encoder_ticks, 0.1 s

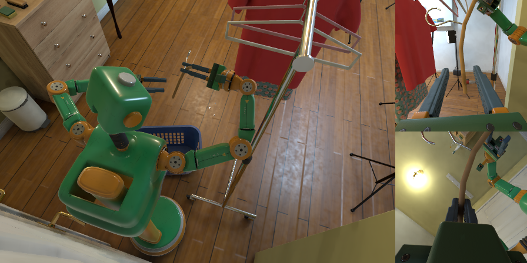R joints 111 65 -69 81 -17 73 -83, 351 -115 1376, 12 99 -7, -79 5 -61, 10. L joints 100 61 -111 112 33 33 -122, 390 3 1198, 22 -97 9, -98 -21 4, 46. Torso joints 854. Camera -226 -329 1995, 49 13 -86, 31 -95 3
3310,2785,1266,2974,1855,2879,1107,10,3187,2738,782,3320,2418,2420,658,46,854

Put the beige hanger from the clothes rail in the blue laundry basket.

3310,2785,1267,2973,1855,2880,1106,0,3171,2711,804,3319,2437,2393,641,46,854
